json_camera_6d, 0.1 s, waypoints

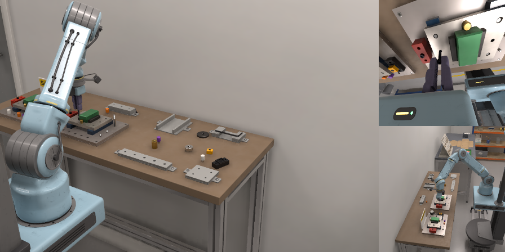R -417 -74 1677, 0 90 44, 84 23 -48, 8. Base. Camera 743, 0 -90 -43
{"arm": {"position": [-0.417, -0.074, 1.677], "rotation": [0.535, -0.369, 0.760, 0.845, 0.231, -0.482], "gripper": 0.008}, "base": [0.000, 0.000, 0.000]}

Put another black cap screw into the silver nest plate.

{"arm": {"position": [-0.417, -0.072, 1.678], "rotation": [0.546, -0.367, 0.753, 0.838, 0.239, -0.491], "gripper": 0.000}, "base": [0.000, 0.000, 0.000]}
